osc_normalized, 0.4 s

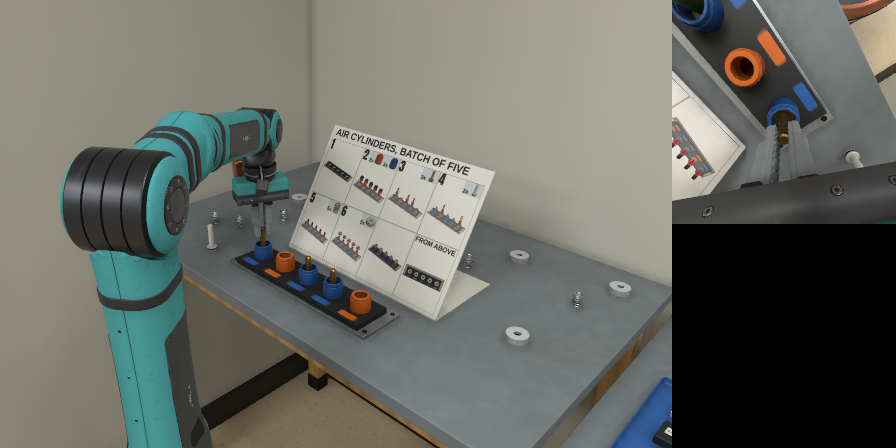R 326 432 83, 0 0 -100, -100 0 0, 11. Base. Camera 12 -708 664, 35 83 -43, 92 -39 1

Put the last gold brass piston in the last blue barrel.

[0.000, 0.007, -0.046, 0.000, 0.000, 0.000, 0.89, 0.000, 0.000, 0.000]
